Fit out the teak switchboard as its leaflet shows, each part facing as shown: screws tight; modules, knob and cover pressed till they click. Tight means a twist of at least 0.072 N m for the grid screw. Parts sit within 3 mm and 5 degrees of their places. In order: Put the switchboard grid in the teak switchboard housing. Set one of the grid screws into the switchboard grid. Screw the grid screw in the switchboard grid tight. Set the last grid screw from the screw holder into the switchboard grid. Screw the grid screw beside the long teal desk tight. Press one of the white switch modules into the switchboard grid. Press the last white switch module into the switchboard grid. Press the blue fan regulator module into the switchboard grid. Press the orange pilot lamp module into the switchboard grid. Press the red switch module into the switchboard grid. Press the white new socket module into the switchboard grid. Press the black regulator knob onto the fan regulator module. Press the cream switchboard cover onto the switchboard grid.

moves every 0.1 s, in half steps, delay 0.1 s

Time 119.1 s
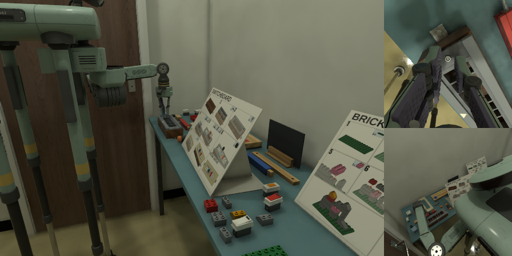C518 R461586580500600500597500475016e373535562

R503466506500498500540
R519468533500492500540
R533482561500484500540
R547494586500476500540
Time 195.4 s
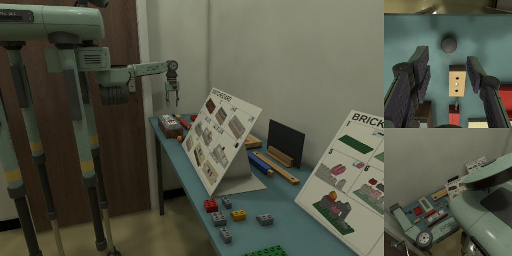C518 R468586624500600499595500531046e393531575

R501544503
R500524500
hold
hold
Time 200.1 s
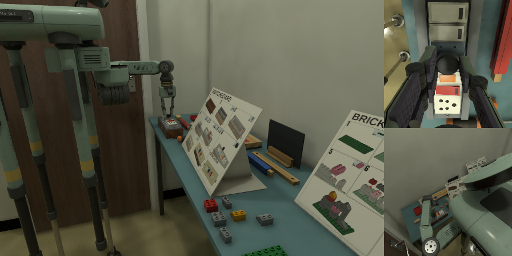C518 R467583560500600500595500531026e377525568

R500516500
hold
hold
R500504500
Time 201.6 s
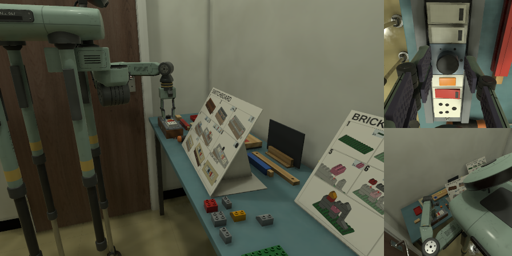C518 R467584560500600500595500531042e377526568

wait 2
R502480501
R506464501500504500540
R529468509500520500540
R556480518500538500540
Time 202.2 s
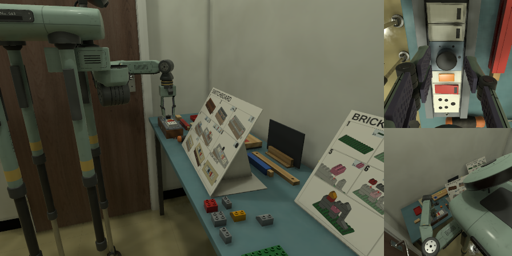C518 R468581560500600500595500530042e378524568

R583492528499556502540
R600498533500570500540
R612500536500576500540
R616500537501580498537
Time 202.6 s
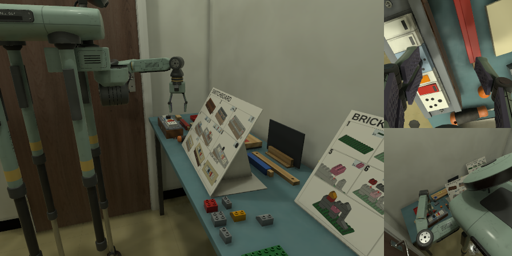C518 R484578565500600500600500493071e394525574

R618502537501582498500
R617502539503580499500
R614500537503576499500
R605502533501572498500
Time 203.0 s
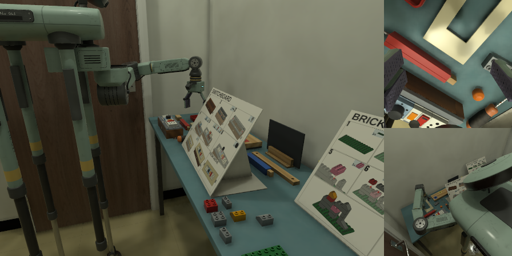C518 R508578573499600499579500439106e419528579

R591510530501564498500
R570520526502548496500
R548534516502534496500
R527548510504520497500
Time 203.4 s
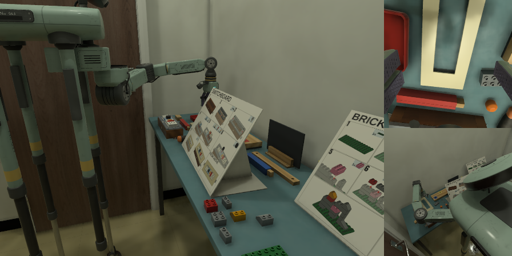C518 R528580579499600499544499410108e439530577

R513556505
R505556503501502498500
R502548501
R499538502
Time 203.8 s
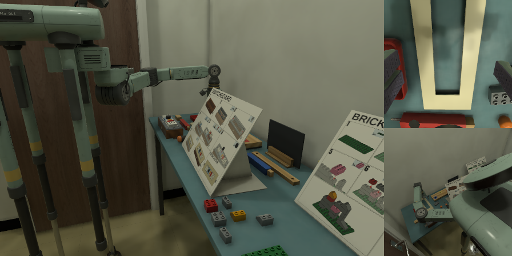C518 R531590580500600500536500407108e441535577

R500520500
hold
R500500500
hold
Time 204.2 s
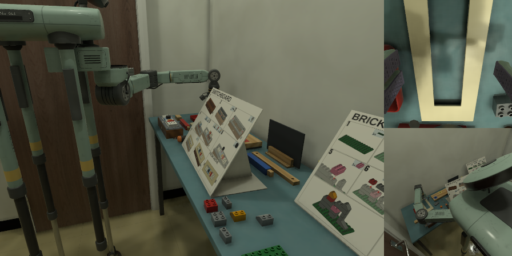C518 R532596580500600500536500407108e441538577

R500504500
R501516498
R499532497
R498538499
R498534499
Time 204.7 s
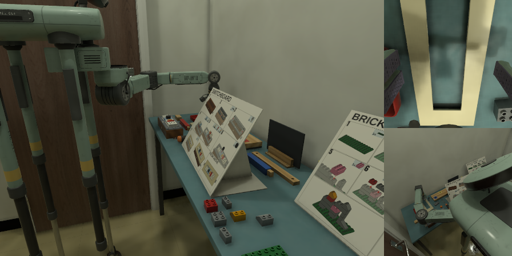C518 R532599580500600500536500407108e441539577

R500520500
hold
hold
R500500500500500500472
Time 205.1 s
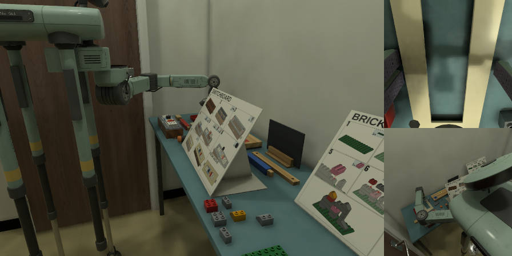C518 R531604580500600500536500407108e441542577

hold
hold
hold
hold
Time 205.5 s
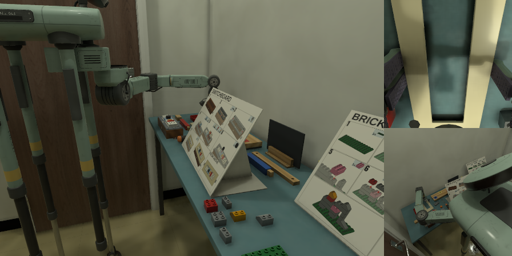C518 R531604580500600500536500407098e441542577

hold
hold
hold
R500478500
R500454500
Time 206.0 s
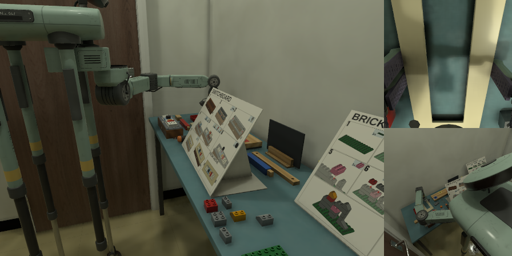C518 R531604580500600500536500407098e441542577

R498426499
R491412495500494500500
R468416488499478502500e471464503
R441436475499458502500
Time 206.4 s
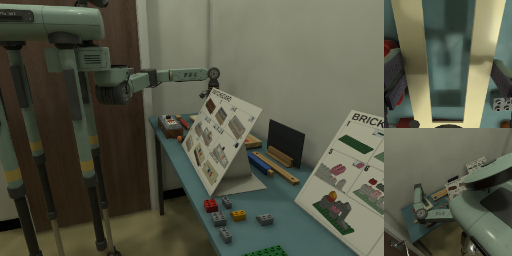C518 R531590579501600500537500407098e440535577

R410466464500438500500
R388488455500422500500
R378500449497416501500
R379500450496416503500
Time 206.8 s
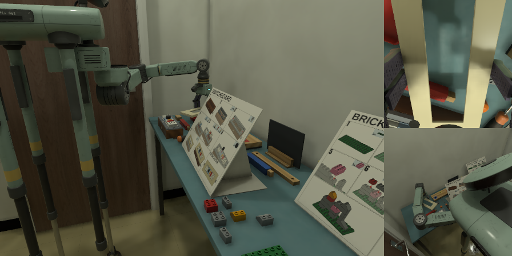C518 R513581573501600502572500431098e423530579

R378500449496414503500
R378500449497414501500
R384502450497418501500
R398502458497430501500
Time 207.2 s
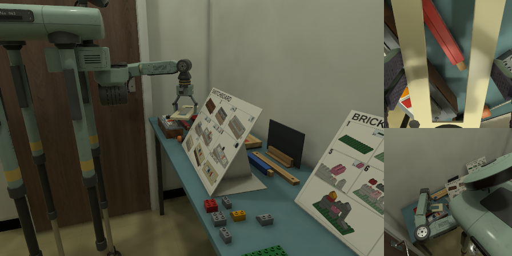C518 R488581562501600501599499485098e399528576

R420510467497444501500
R442516476499458502500
R469526486499476502500
R487530495
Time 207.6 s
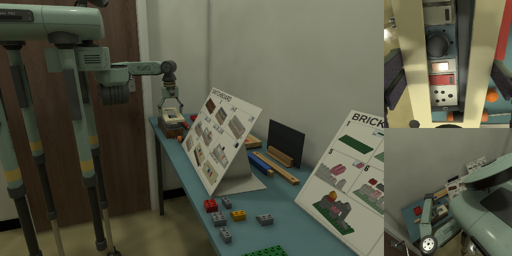C518 R471583555501600501596499527098e381527570

R496522498
hold
hold
hold
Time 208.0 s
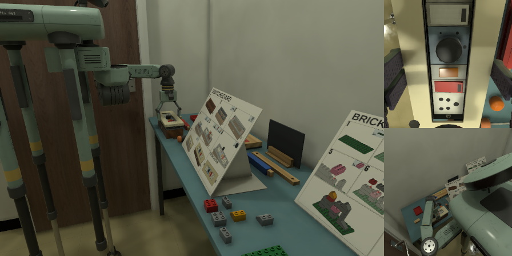C518 R469587554500600501595500531098e380528569

R502510501
R502520501
R500522500
R500518500500498500500
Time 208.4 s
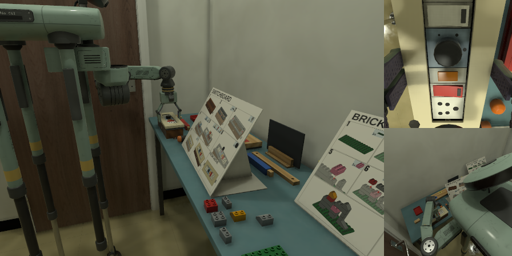C518 R469590555500600500595500531098e380529570

R500518500
R500516500
R500510500
hold
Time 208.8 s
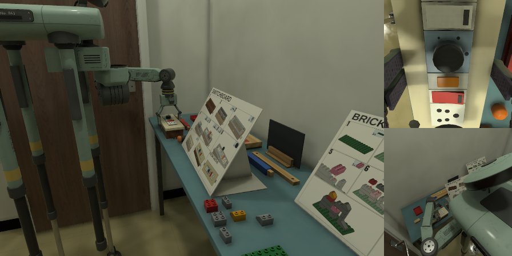C518 R469592555500600500595500532098e380531570

hold
R500504500
R500498500
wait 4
R500498500500500500514
R500498500500500500513
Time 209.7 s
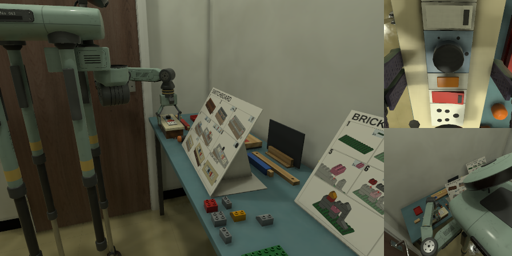C518 R469592555500600500595500532098e380531570

hold
hold
hold
hold
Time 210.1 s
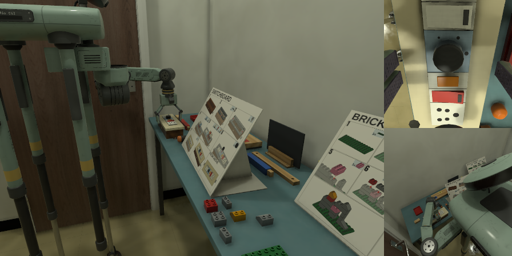C518 R469592555500600500595500532111e380531570

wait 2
R500482500
R500462500
R496440500
R490426497
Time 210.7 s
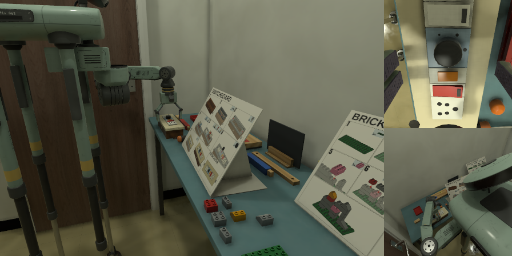C518 R469588555500600500595500532111e380529569

R475418491
R459416487
R448424484
R447436481
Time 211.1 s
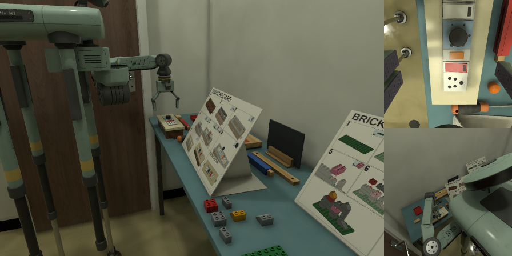C518 R464572553500600501595499532111e375522565

R458454485
R471470491e473482474
R486486497e489480483
Re495490493
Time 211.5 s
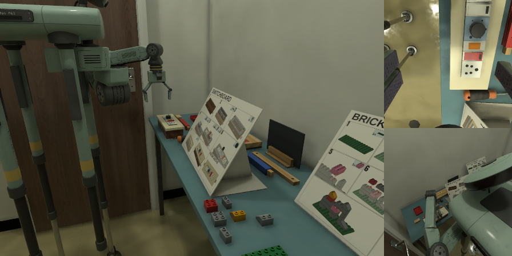C518 R455561550501600501595499532111e367518559

hold
hold
hold
hold
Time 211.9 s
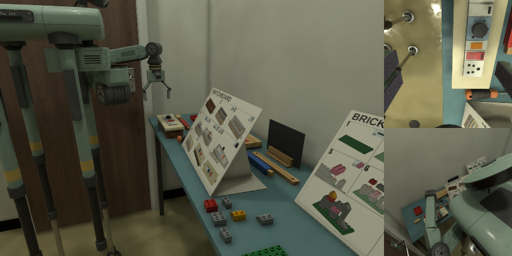C518 R455561550500600500595500531111e366517558

hold
hold
hold
hold
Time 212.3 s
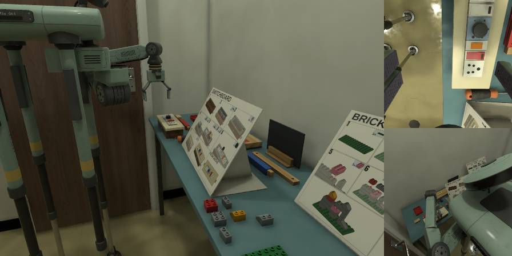C518 R455561550500600500595500532111e366517558

hold
hold
hold
hold
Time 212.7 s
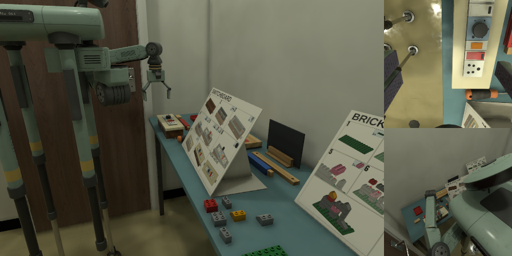C518 R455561550500600500595500532111e366517558

done
